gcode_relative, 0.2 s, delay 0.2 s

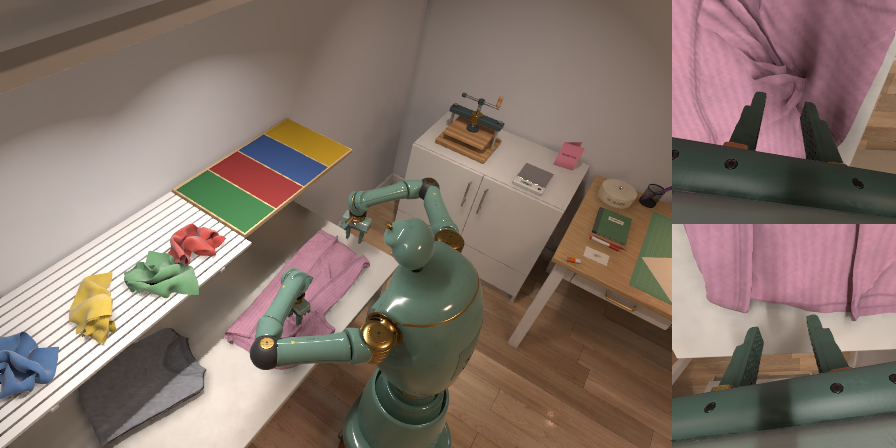R 486 -253 872, 0 0 -100, 98 17 0, 45. L 435 204 866, 0 0 -100, -99 17 0, 36. Base. Camera -155 965 2302, 37 -61 -70, -81 -58 8

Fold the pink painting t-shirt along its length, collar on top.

T2 G91 G1 X-3.2 Y-0.3 Z-0.7 A0.0 B0.0 C8.0 S36.0
